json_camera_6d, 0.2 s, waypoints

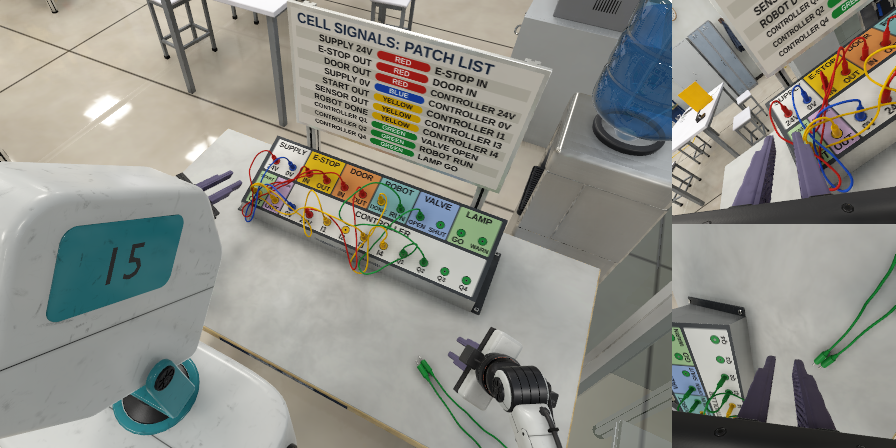R 251 256 905, -6 7 100, -55 83 -9, 23. L -263 -110 1126, 49 -42 76, 68 73 -4, 23. Base. Camera 981, 0 -62 -79
{"right": {"position": [0.251, 0.256, 0.905], "rotation": [0.834, 0.552, 0.018, -0.549, 0.831, -0.090], "gripper": 0.023}, "left": {"position": [-0.263, -0.110, 1.126], "rotation": [0.539, -0.540, -0.646, 0.683, 0.729, -0.040], "gripper": 0.023}, "base": [0.000, 0.000, 0.000]}

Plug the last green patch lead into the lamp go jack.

{"right": {"position": [0.227, 0.280, 0.913], "rotation": [0.532, 0.836, 0.134, -0.809, 0.549, -0.209], "gripper": 0.023}, "left": {"position": [-0.335, -0.154, 1.144], "rotation": [0.553, -0.554, -0.622, 0.710, 0.704, 0.003], "gripper": 0.023}, "base": [0.000, 0.000, 0.000]}
